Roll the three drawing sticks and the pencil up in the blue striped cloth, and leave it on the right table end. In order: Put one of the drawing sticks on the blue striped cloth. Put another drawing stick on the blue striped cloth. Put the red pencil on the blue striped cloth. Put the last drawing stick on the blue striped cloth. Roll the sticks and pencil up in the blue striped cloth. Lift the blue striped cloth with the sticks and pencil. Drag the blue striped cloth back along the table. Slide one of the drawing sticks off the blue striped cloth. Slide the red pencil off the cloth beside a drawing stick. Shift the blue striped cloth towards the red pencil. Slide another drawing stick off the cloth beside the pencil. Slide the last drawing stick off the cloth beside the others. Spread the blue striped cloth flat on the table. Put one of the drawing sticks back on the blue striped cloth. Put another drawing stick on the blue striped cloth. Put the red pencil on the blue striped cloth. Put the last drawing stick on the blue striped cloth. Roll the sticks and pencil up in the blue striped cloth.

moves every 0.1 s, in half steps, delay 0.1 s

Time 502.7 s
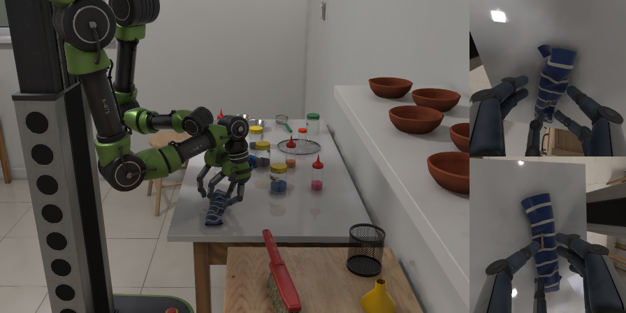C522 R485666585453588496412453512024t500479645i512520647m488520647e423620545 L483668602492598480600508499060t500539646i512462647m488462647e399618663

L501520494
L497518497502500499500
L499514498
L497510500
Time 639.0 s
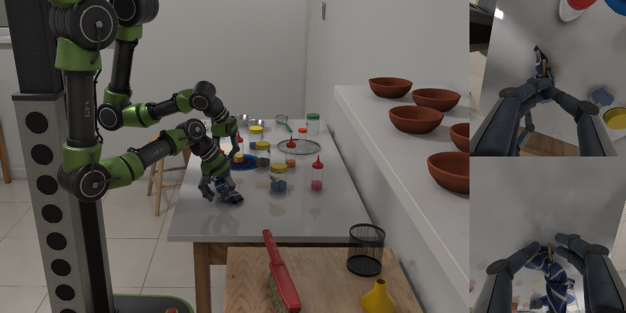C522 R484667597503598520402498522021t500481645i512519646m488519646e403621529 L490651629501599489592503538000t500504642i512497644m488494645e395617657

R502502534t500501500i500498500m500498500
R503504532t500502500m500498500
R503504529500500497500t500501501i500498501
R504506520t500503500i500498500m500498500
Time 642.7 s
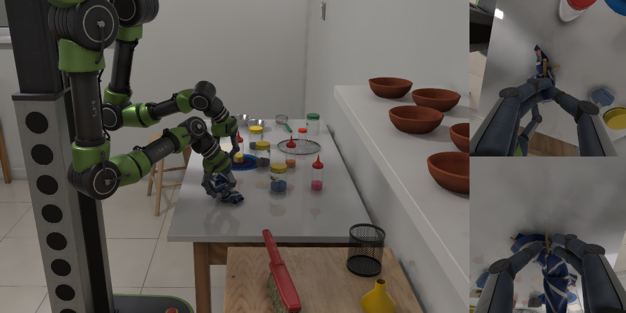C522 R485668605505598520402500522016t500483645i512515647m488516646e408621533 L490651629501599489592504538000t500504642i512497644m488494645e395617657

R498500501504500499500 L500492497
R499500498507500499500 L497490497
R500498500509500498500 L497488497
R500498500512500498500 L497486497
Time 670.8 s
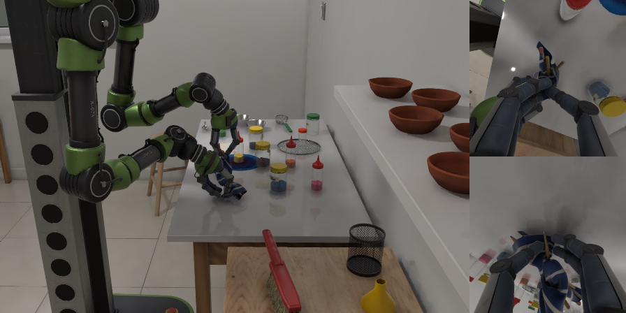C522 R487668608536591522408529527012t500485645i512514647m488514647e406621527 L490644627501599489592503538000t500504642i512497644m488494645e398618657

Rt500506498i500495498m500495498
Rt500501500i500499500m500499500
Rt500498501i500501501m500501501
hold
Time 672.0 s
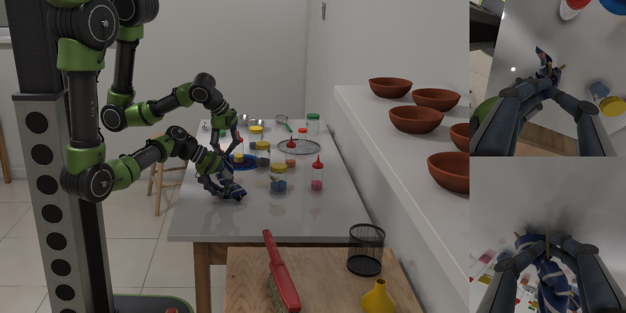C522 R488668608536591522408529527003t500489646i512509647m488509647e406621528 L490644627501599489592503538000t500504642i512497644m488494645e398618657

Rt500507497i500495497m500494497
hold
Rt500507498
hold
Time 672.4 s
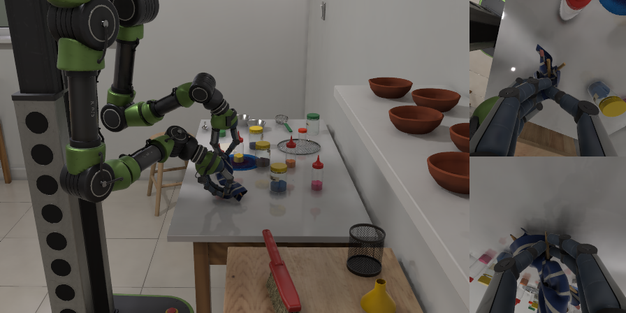C522 R488668608536591522408529527002t500490645i512508647m488508647e406621528 L490644627501599489592504538000t500504642i512497644m488494645e398618657

hold
hold
hold
hold
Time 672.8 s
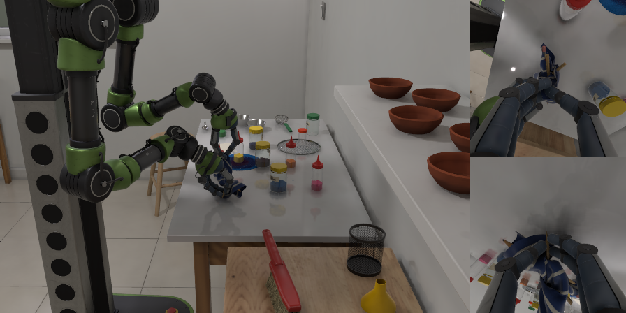C522 R488668608536591522408529527002t500490646i512508647m488509647e406621528 L490644627501599489592503538000t500504642i512497644m488494645e398618657

hold
hold
hold
hold
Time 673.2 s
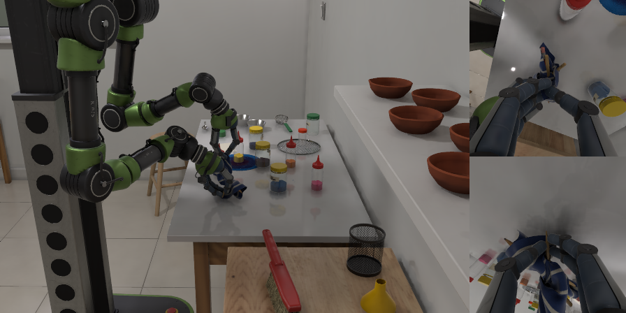C522 R488668608536591522408529527002t500490646i512508647m488509647e406621528 L490644627501599489592503538000t500504642i512497644m488494645e398618657

hold
hold
hold
hold
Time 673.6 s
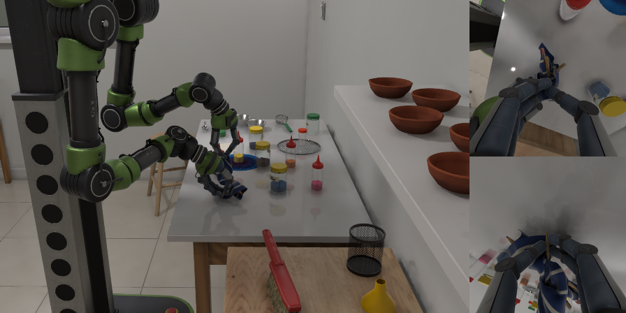C522 R488668608536591522408529527002t500490646i512508647m488509647e406621528 L490644627501599489592503538000t500504642i512497644m488494645e398618657

hold
hold
hold
hold
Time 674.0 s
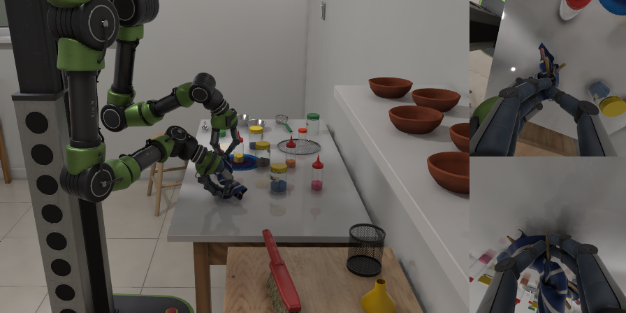C522 R488668608536591522408529527002t500490646i512508647m488509647e406621528 L490644627501599489592503538000t500504642i512497644m488494645e398618657

hold
hold
hold
hold
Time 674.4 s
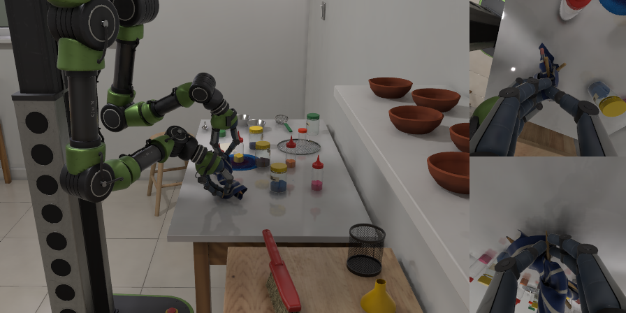C522 R488668608536591522408529527002t500490646i512508647m488509647e406621528 L490644627501599489592503538000t500504642i512497644m488494645e398618657

hold
hold
hold
hold
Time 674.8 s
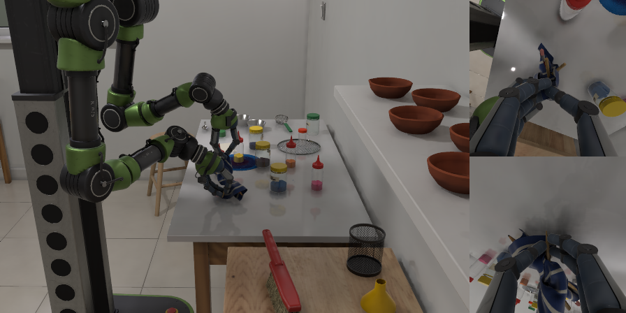C522 R488668608536591522408529527002t500490646i512508647m488509647e406621528 L490644627501599489592503538000t500504642i512497644m488494645e398618657

hold
hold
hold
hold
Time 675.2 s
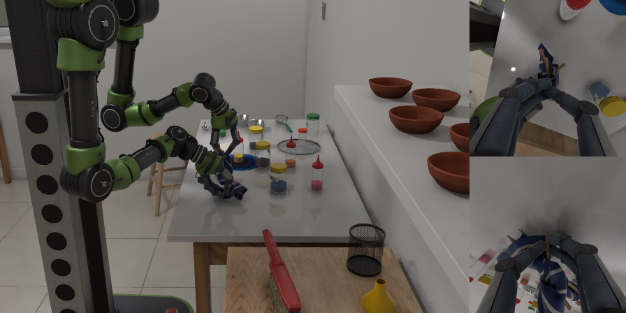C522 R488668608536591522408529527002t500490646i512508647m488509647e406621528 L490644627501599489592503538000t500504642i512497644m488494645e398618657

hold
hold
hold
hold
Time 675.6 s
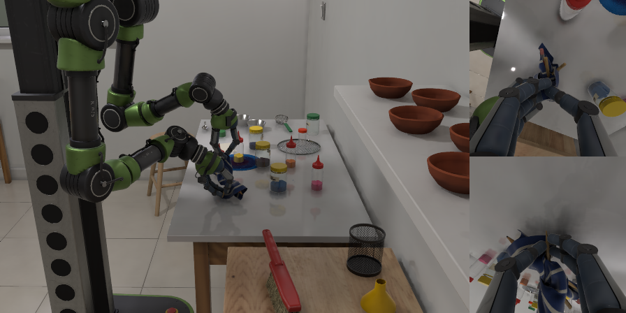C522 R488668608536591522408529527002t500490646i512508647m488509647e406621528 L490644627501599489592503538000t500504642i512497644m488494645e398618657

hold
hold
hold
hold
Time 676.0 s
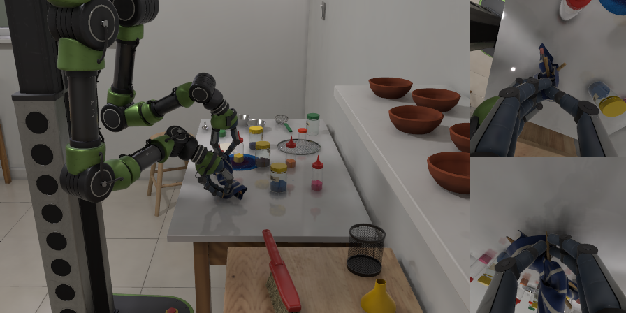C522 R488668608536591522408529527002t500490646i512508647m488509647e406621528 L490644627501599489592503538000t500504642i512497644m488494645e398618657

hold
hold
hold
hold
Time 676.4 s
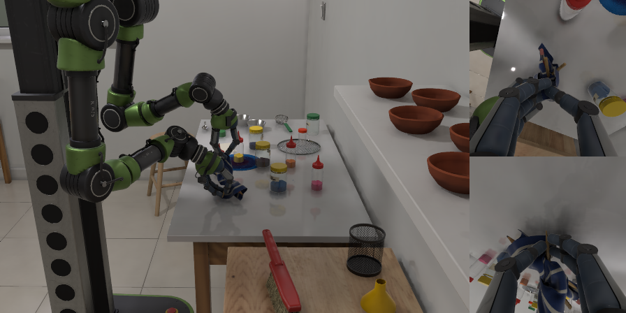C522 R488668608536591522408529527002t500490646i512508647m488509647e406621528 L490644627501599489592503538000t500504642i512497644m488494645e398618657

hold
hold
hold
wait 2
Rt500507497i500494498m500493498
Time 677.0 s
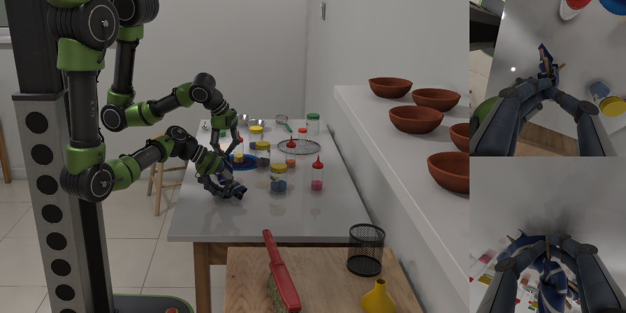C522 R488668608536591522408529527002t500490646i512508647m488509647e406621528 L490644627501599489592503538000t500504642i512497644m488494645e398618657

Rt500508497
hold
Ri500493497m500493497
hold
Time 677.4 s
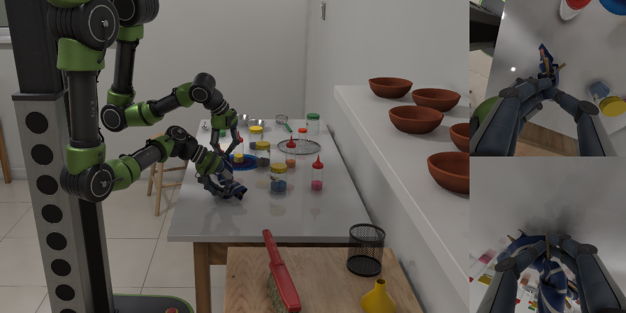C522 R488668608536591522408529527001t500490645i512508647m488509647e406621528 L490644627501599489592503538000t500504642i512497644m488494645e398618657

hold
hold
hold
hold
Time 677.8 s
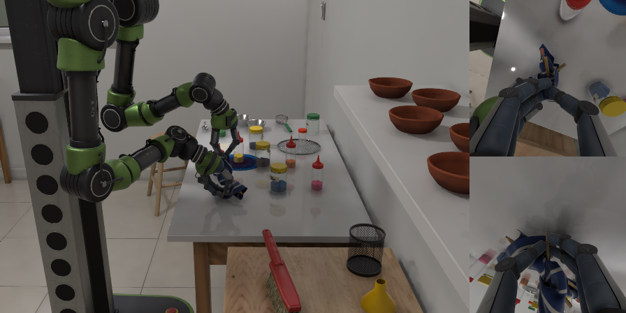C522 R488668608536591522408529527001t500490646i512508647m488508647e406621528 L490644627501599489592503538000t500504642i512497644m488494645e398618657

R499498498
R498498494
R495498491
R497498490
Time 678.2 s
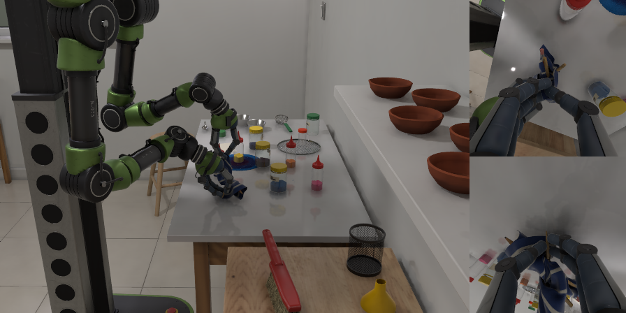C522 R487668608536591522408529527001t500490646i512508647m488508647e406621527 L490644627501599489592504538000t500504642i512497644m488494645e398618657

R497498490
R498498488
R498498488
R498498488
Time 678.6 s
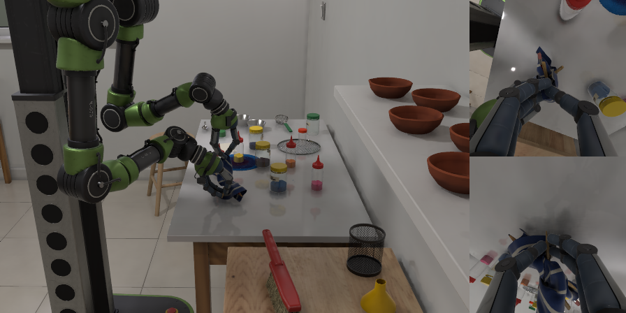C522 R487668606536591523408529528001t500490646i512508647m488508647e405620526 L490644627501599489592504538000t500504642i512497644m488494645e398618657

R495498488
R495498488
R495498488
R497498490
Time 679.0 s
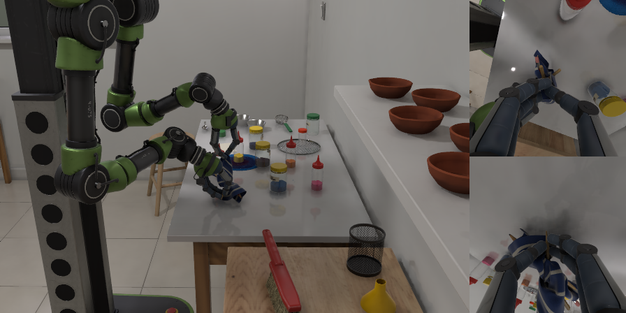C522 R487668604536591522408529528001t500490646i512508647m488508647e404620524 L490644627501599489592503538000t500504642i512497644m488494645e398618657

R495498488
R497498490
R497498490
R497498490
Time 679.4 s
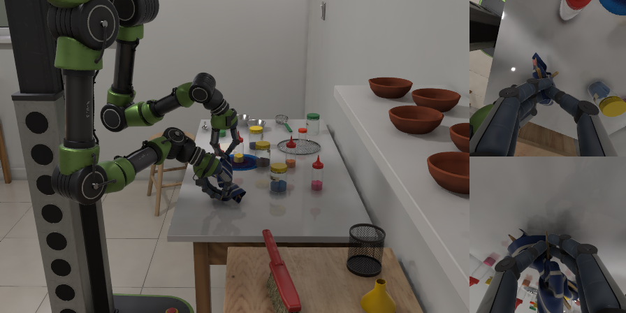C522 R486668602536591522408529527001t500490646i512508647m488508647e403620523 L490644627501599489592503538000t500504642i512497644m488494645e398618657

R496498493
hold
hold
hold
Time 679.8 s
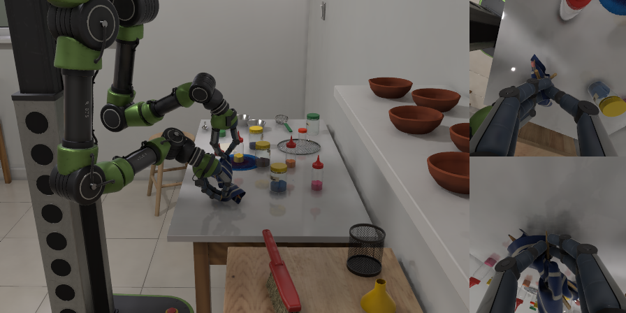C522 R486667601536591522408529527001t500490646i512508647m488508647e402619522 L490644627501599489592503538000t500504642i512497644m488494645e398618657

hold
hold
hold
hold
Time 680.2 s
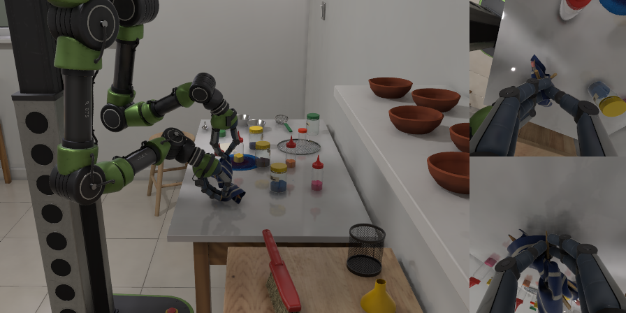C522 R486667601536591522408529527001t500490646i512508647m488508647e402619522 L490644627501599489592503538000t500504642i512497644m488494645e398618657

hold
hold
hold
hold
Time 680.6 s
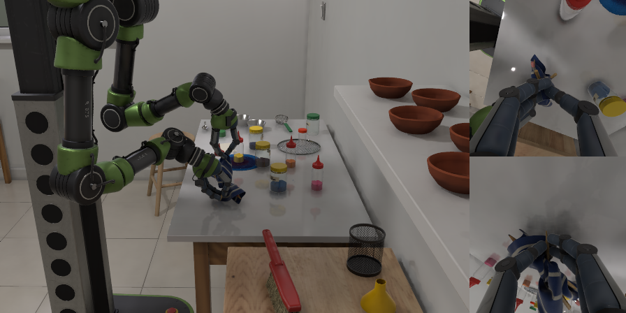C522 R486667601536591522408529527001t500490646i512508647m488508647e402619522 L490644627501599489592503538000t500504642i512497644m488494645e398618657

hold
hold
hold
hold
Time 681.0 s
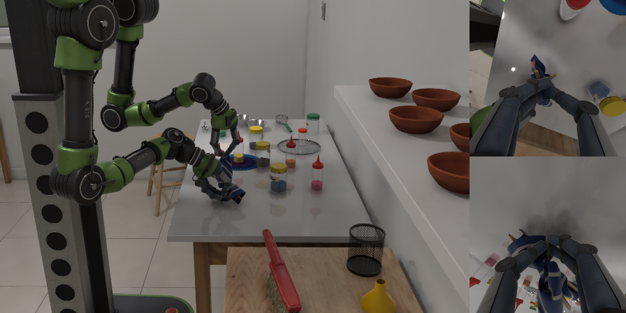C522 R486667601536591522408529527001t500490646i512508647m488508647e402619522 L490644627501599489592503538000t500504642i512497644m488494645e398618657

hold
hold
hold
hold
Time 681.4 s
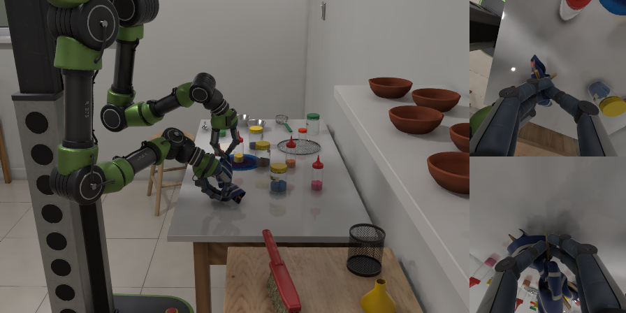C522 R486667601536591522408529527001t500490646i512508647m488508647e402619522 L490644627501599489592503538000t500504642i512497644m488494645e398618657

hold
hold
hold
hold
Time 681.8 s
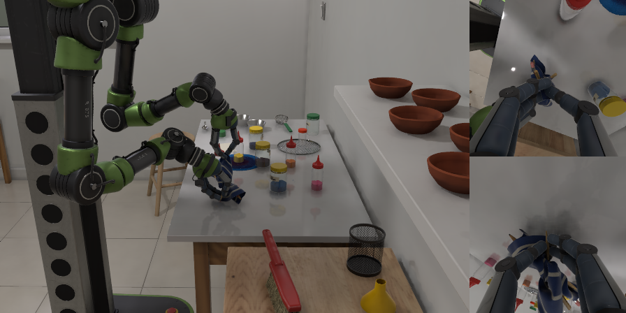C522 R486667601536591522408529527001t500490646i512508647m488508647e402619522 L490644627501599489592503538000t500504642i512497644m488494645e398618657

hold
hold
hold
hold
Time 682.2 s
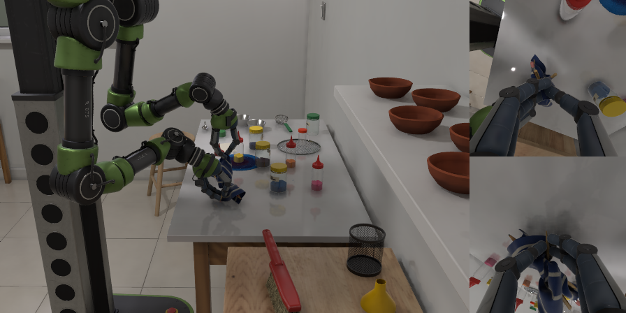C522 R486667601536591522408529527001t500490646i512508647m488508647e402619522 L490644627501599489592503538000t500504642i512497644m488494645e398618657

hold
hold
hold
hold
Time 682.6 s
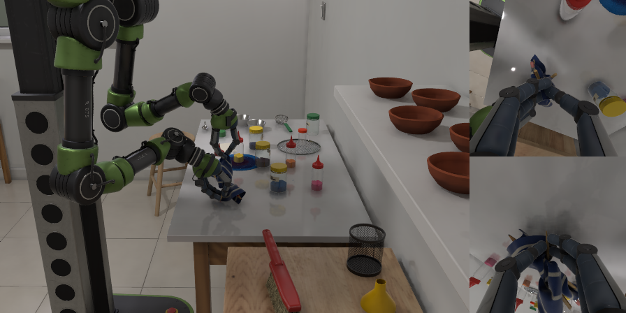C522 R486667601536591522408529527001t500490646i512508647m488508647e402619522 L490644627501599489592503538000t500504642i512497644m488494645e398618657

hold
hold
hold
hold
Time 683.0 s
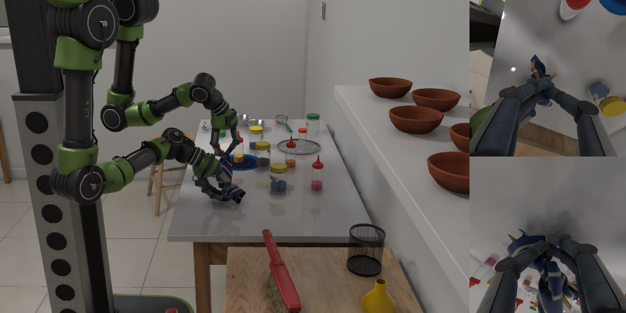C522 R486667601536591522408529527001t500490646i512508647m488508647e402619522 L490644627501599489592503538000t500504642i512497644m488494645e398618657

hold
hold
hold
hold
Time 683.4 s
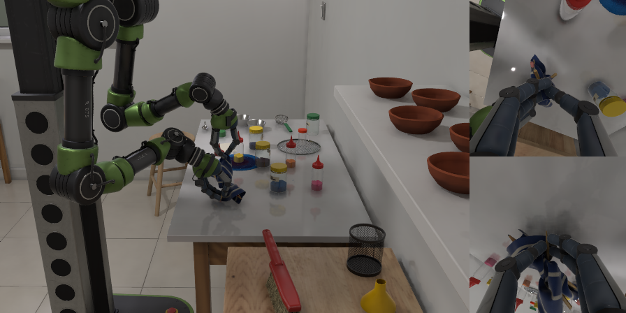C522 R486667601536591522408529527001t500490646i512508647m488508647e402619522 L490644627501599489592503538000t500504642i512497644m488494645e398618657

hold
hold
hold
hold
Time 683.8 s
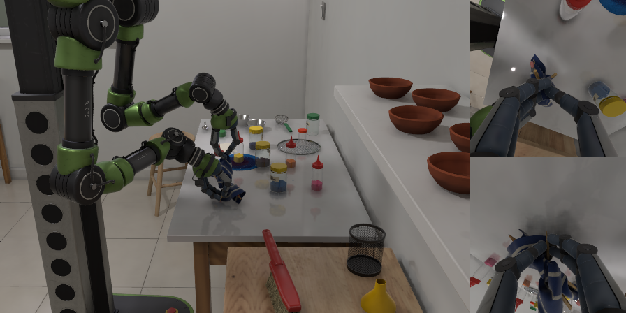C522 R486667601536591522408529527001t500490646i512508647m488508647e402619522 L490644627501599489592503538000t500504642i512497644m488494645e398618657

hold
hold
hold
hold
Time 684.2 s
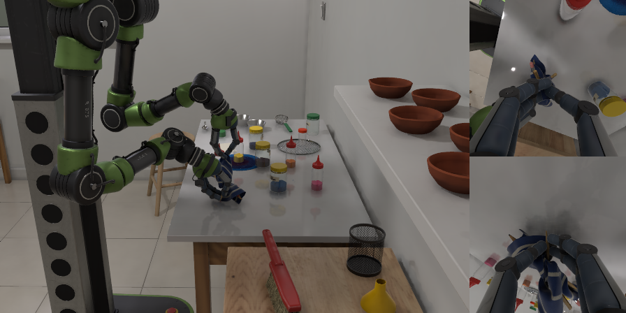C522 R486667601536591522408529527001t500490646i512508647m488508647e402619522 L490644627501599489592503538000t500504642i512497644m488494645e398618657

hold
hold
hold
hold
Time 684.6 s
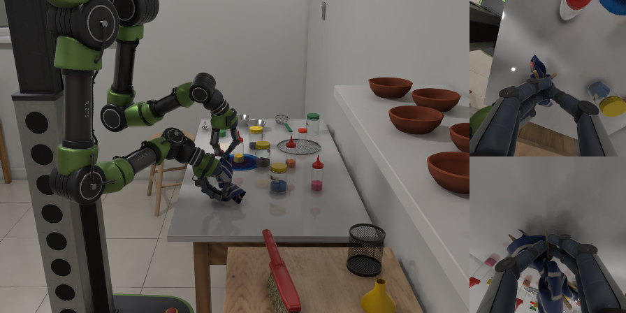C522 R486667601536591522408529527001t500490646i512508647m488508647e402619522 L490644627501599489592503538000t500504642i512497644m488494645e398618657

hold
hold
hold
hold
